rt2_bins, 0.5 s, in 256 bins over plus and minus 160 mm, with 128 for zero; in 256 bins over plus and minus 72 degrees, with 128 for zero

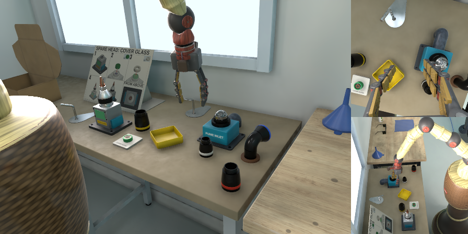R 613 -235 153, 18 0 -98, 7 -100 1, 72. Base. Camera -232 -583 515, 81 40 -43, 41 -91 -8

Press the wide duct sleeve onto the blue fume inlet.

0 123 195 129 130 113 142 81 128 128 128
